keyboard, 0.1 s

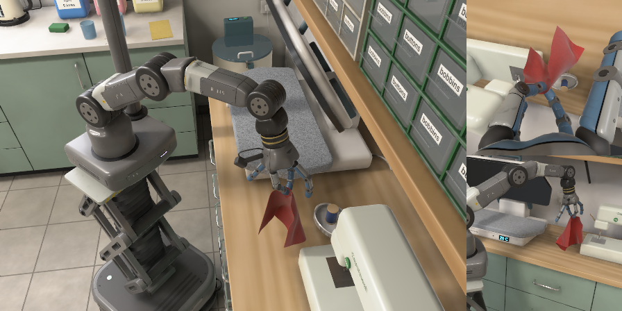R 102 678 621, 22 95 -22, 55 6 83, 0, tips 0 -5 122, 100 0 105, 0 7 122, -52 0 123. Camera 897, -2 67 74, 100 3 0

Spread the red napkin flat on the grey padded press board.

> a1 r1 w3 k1 q1 j1
